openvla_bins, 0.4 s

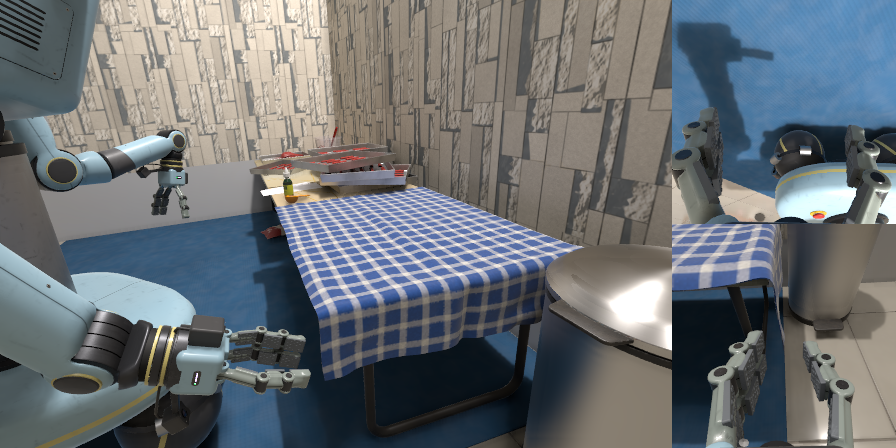R -49 181 436, 92 21 34, 27 29 -92, 38. L -510 -23 1049, -4 99 11, 88 9 -47, 104. Camera 582, -7 -94 -32

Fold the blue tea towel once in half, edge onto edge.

155 135 140 128 128 128 92 128 128 128 128 128 128 255
